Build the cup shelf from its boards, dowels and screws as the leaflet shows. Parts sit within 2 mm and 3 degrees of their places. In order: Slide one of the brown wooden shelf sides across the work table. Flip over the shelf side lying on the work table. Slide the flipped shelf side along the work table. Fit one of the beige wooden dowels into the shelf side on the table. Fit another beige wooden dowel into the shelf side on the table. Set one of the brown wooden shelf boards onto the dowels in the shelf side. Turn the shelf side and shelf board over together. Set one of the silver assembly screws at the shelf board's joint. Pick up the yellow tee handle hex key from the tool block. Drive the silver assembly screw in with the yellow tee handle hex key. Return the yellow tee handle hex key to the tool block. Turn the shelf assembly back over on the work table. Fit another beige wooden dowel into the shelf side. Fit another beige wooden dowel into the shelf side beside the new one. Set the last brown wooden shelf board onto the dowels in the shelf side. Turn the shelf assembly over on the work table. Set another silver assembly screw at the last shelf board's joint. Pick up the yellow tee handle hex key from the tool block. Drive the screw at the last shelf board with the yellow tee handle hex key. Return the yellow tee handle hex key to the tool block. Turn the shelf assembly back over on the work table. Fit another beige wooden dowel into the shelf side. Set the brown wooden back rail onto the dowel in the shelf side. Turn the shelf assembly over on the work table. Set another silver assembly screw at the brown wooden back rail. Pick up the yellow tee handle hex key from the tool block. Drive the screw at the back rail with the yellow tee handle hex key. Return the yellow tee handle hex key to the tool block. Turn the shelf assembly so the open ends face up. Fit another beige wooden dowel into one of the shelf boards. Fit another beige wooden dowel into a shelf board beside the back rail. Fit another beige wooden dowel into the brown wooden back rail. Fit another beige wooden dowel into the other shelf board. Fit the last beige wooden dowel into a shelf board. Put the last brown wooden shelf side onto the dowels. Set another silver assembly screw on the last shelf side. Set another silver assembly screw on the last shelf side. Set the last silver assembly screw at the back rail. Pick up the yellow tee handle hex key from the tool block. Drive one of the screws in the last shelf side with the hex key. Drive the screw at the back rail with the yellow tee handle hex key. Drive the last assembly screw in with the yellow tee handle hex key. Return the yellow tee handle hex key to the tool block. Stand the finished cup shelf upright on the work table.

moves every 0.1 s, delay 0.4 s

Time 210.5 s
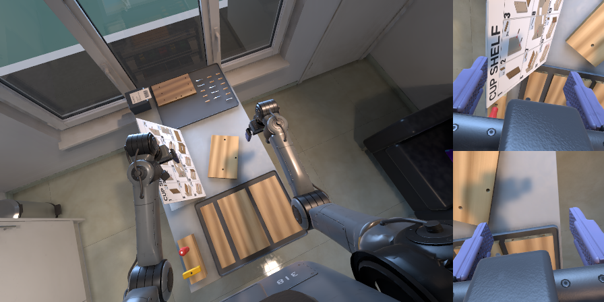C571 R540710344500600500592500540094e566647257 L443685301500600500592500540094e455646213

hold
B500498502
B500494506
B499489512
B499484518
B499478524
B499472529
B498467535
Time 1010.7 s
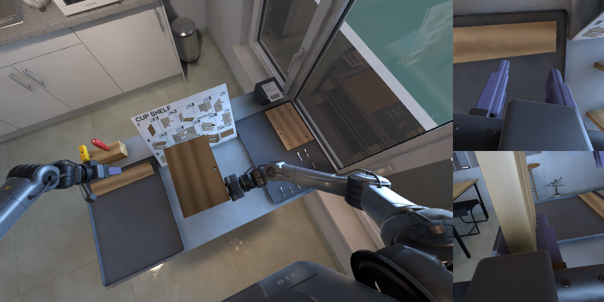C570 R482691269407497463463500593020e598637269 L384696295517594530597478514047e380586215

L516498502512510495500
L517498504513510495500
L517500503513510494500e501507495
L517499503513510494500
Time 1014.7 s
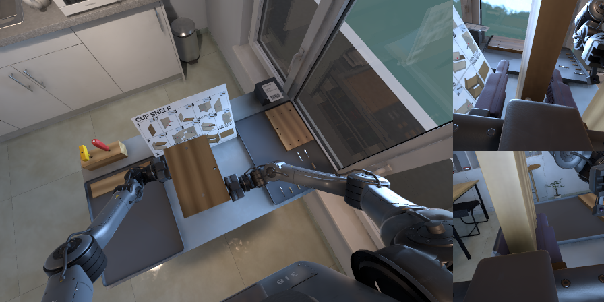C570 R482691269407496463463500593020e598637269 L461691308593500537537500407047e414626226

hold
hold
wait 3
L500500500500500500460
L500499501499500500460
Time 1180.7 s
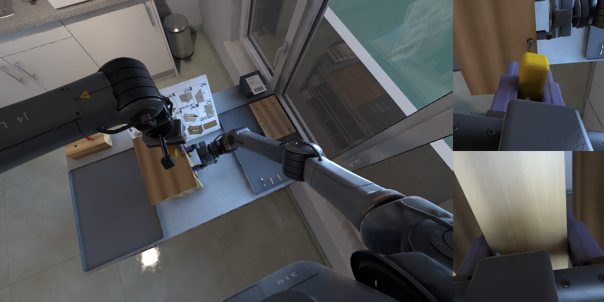C571 R451693303408500461461500592074e550630287 L460639300500600501599500511026e407548255

hold
L500502499
L500499499501499500500e501493499
L501498499500494500500e503489499
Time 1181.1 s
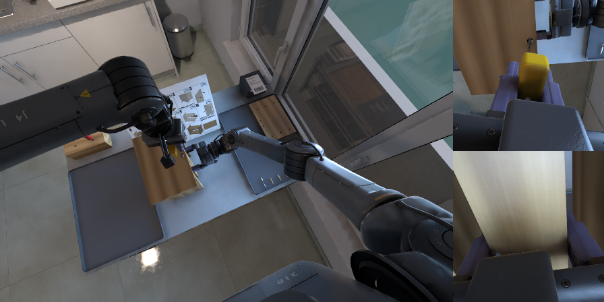C571 R451692303408500461461500592074e551630287 L460638300500600500599500511026e408546255

L502498500500490500500
L501500500500493500500
hold
L499501500
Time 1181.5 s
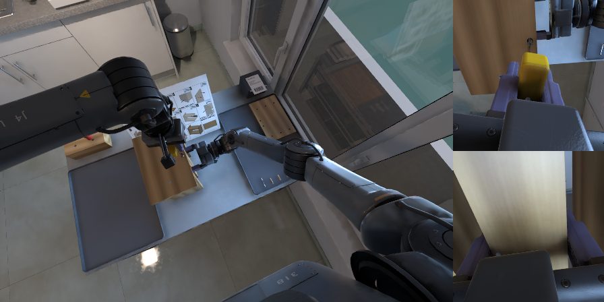C571 R456693304408500460460500592074e556631290 L465639302500600501599500514026e414546255

L500502500
L500503500
L500504500
hold
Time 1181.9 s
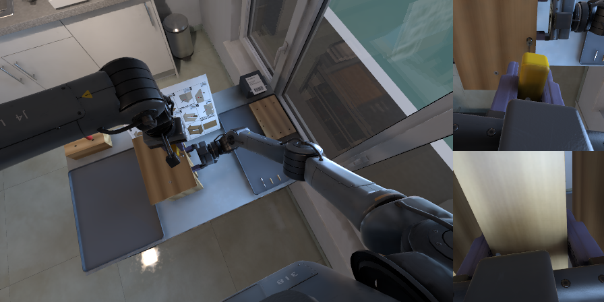C571 R456693304408500460460500592074e556631290 L466639302500600500597500523026e415545255

hold
L500500500
L500497500500501500500
L500496501500507500500
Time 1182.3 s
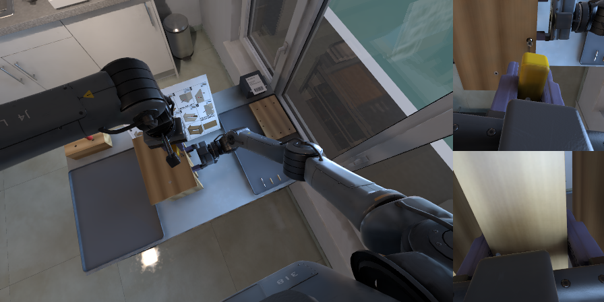C571 R451693303408500461461500592074e551630287 L461639300500600500598500521026e409545255

L499498503500513500500e502493499
L499499503500515500500
L500499503500514500500
L500500502500509500500
hold
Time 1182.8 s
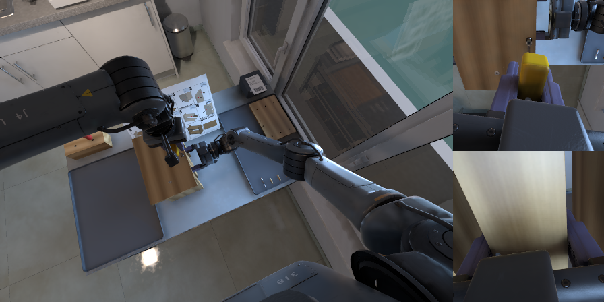C571 R456693304408500460460500592074e556631290 L466638302500600500598500518026e415545256

hold
L499500499500499500500
L498500498500498500500
L499502499500498500500
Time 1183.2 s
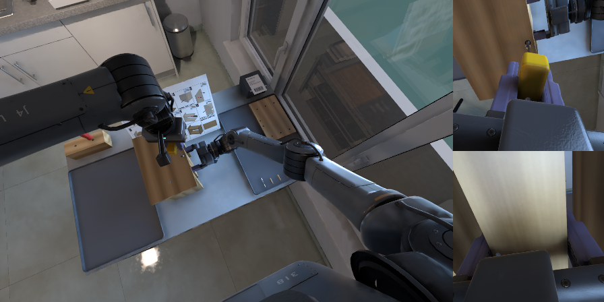C571 R456693304408500460460500592074e556631290 L466638304500600500600500499026e416543256

L499503500
L499503500
L499503500
L500503500
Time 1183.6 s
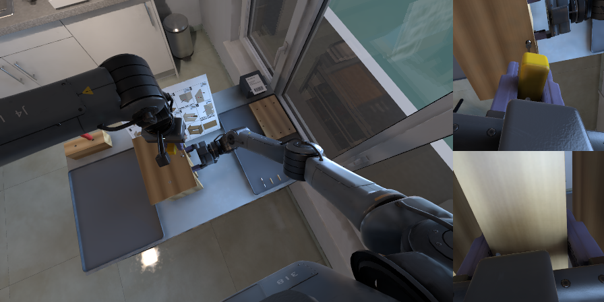C571 R456693304408500460460500592074e556631290 L465638303500600500600500500026e416543255

L500503499
hold
hold
L499504499
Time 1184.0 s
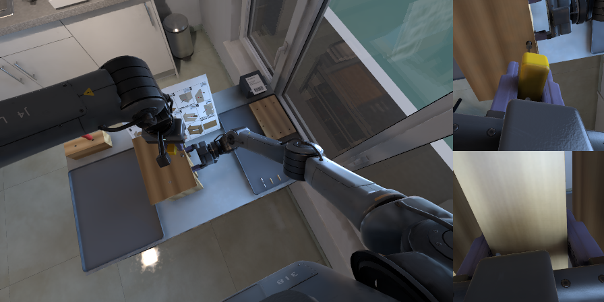C571 R456693304408500460460500592074e556631290 L465639304500600500600500501026e416544256

L499506499500503500500
L499507499500521500500
L499507499500541500500e505492500
L500507499500550500500
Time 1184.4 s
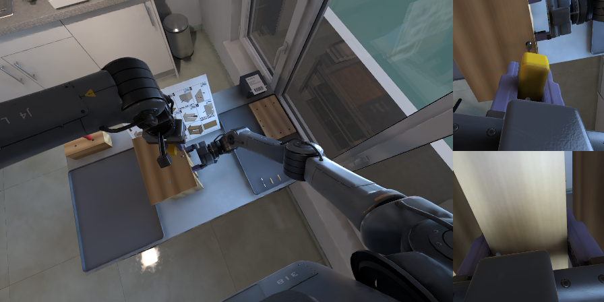C571 R456693304409500460460500591074e556631290 L465640303500600500600500501026e416544256

L500507500501550500500
L500507500501539500500e506493501
L501507499501527500500
L501507499501521500500
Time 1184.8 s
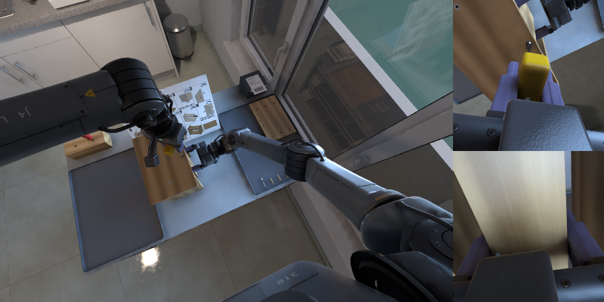C571 R451693303407500462462500593074e552631286 L460639302501600500592499461026e411541255

L501507499501519500500
L500507500500519500500
L500507500500520500500
L500507499501520500500
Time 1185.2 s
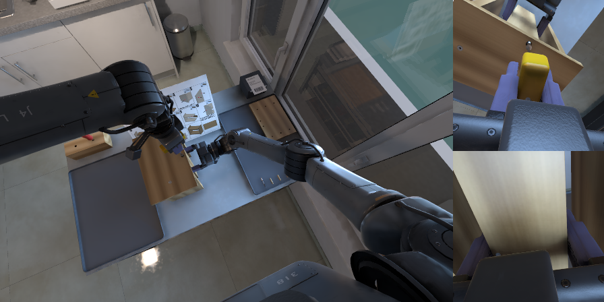C571 R451693303407500462462500593074e552631286 L460640302500600500563500422026e413537254

L501507499501519500500
L500507499501519500500e504497501
L500507499500520499500
L500507499500520499500
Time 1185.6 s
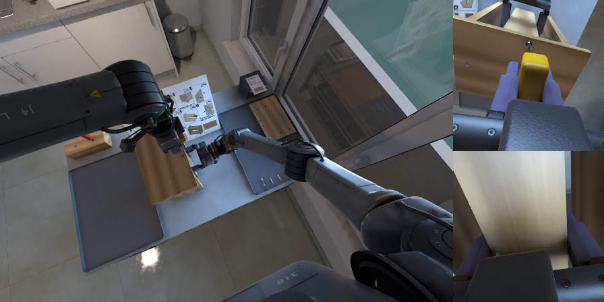C571 R451693303407500462462500593074e552631286 L460640302500600499541499409026e414536254

L501507499501522500500
L501507500501534500500
L501507500500546500500e511491501
L501507500500552500500
